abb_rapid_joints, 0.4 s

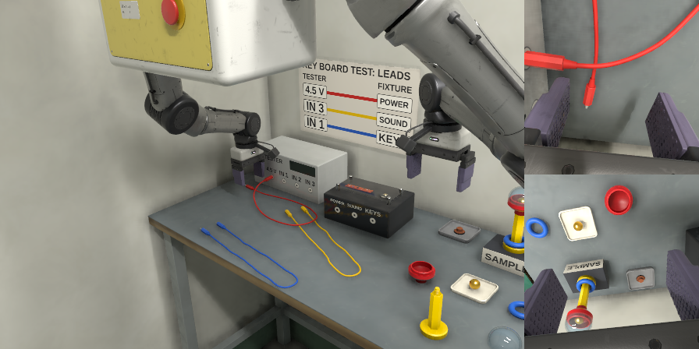R joints 26 37 -53 112 43 -97 55, 399 -185 250, 0 0 -100, 0 100 0, 94. L joints 16 24 -3 54 25 -72 78, 458 461 59, 0 0 -100, -100 0 0, 72. Torso joints 602. Camera -450 -607 655, 62 68 -39, 72 -69 -7
T_ROB_R: MoveAbsJ [26.5,37.2,-53.1,112.3,43.3,-96.7,55.5], vmax, fine, tool0;
T_ROB_R: g_MoveTo 94.0;
T_ROB_L: MoveAbsJ [16.4,24.0,-2.9,53.7,25.4,-72.1,77.7], vmax, fine, tool0;
T_ROB_L: g_MoveTo 72.2;
Set_torso [601.6];

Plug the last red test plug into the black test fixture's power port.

T_ROB_L: MoveAbsJ [18.4,23.7,-4.5,46.2,24.1,-65.8,73.4], vmax, fine, tool0;
T_ROB_L: g_MoveTo 91.2;
